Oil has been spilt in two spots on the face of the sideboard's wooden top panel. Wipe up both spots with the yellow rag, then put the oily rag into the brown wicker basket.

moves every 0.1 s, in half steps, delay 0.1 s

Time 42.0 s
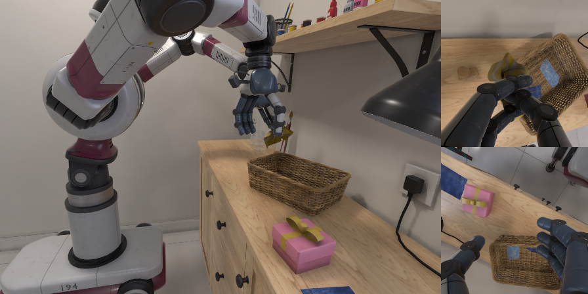C516 R529533403507599487429514569075t500448645i523540647m500540647r477540647e485471341 L556544480549586484504480402000t500493640i523515639m500481653r477515639e463463524

R522520549501464504500t500511500i500496500m500496500r500496500 L483498567507498503500
R522520549502464502500t500501500i500498500m500498500r500498500 L481498567507498503500
R522522549502462502500t500511499i500492499m500492499r500492499 L482500563506496501500
R522524549503462504500t500502500i500499500m500499500r500499500 L486500554
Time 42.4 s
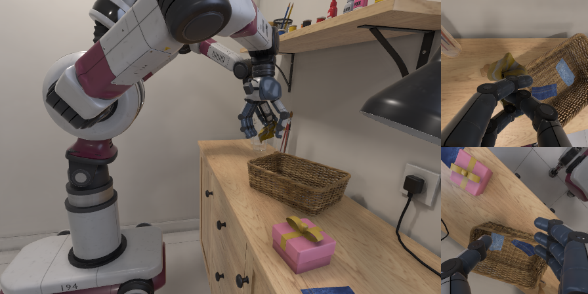C516 R534537414507599490413511547061t500458645i523537647m500537647r477537647e491473350 L552544495548587489507484401000t500493640i523515639m500481653r477515639e458461532

R522526549503462504500t500514498i500494499m500494499r500494499e529526535 L492502542504498501500
R524528548503462504500t500501500i500503500m500503500r500503500e527526533 L494500532
R521530545502464502500
R517532544502464502500i500504501m500504501r500504501 L499500504
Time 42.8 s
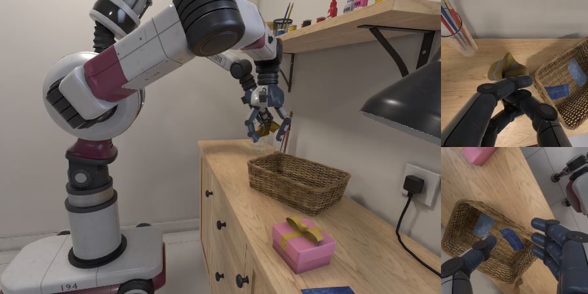C516 R539543425506600493402508521048t500466644i523532646m500532646r477532646e497477358 L550544504548587492508487401000t500493640i523515639m500481653r477515639e455460536

R516540538503462504500
R516548531503462504500
R513552524502462502500
R508554519502464502500
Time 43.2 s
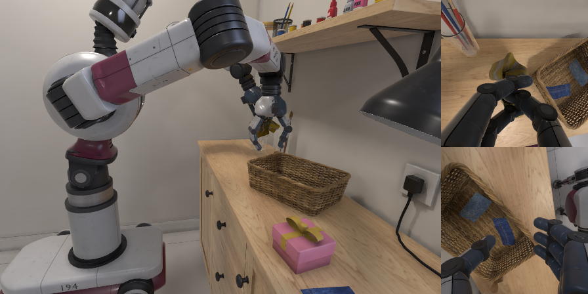C516 R543551433505600496400505493055t500463645i523536647m500536647r477536647e502482365 L550544505548587492508487401000t500493640i523515639m500481653r477515639e454460536

R505556513501464504500
R506558509501462504500
R503560505502462502500
R501560504502464502500
